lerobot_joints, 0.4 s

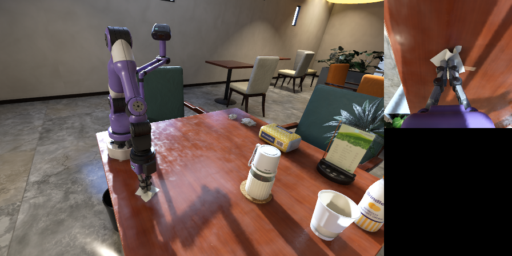R joints 45 19 128 -1 33 -12, 180 -180 14, 0 1 -100, 54 84 1, 2. Camera 400 -554 447, -20 87 -46, 97 25 6
{"j1.pos": 45.4, "j2.pos": 18.8, "j3.pos": 128.0, "j4.pos": -0.5, "j5.pos": 33.3, "j6.pos": -12.4, "grip.pos": 2}

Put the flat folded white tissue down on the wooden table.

{"j1.pos": 36.6, "j2.pos": 19.4, "j3.pos": 127.7, "j4.pos": -0.1, "j5.pos": 32.8, "j6.pos": -3.9, "grip.pos": 0}
